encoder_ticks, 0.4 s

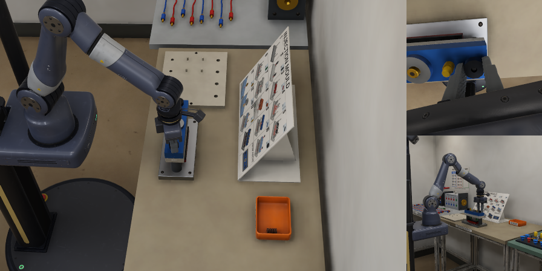R joints 15 30 92 0 58 151, 470 -108 138, 0 0 -100, 24 -97 0, 27. Torso joints 539. Base. Camera 698 -1220 1523, -8 64 -77, 100 8 -4
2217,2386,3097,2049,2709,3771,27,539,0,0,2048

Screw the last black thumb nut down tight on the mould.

2216,2387,3096,2049,2709,3772,42,538,0,0,2048
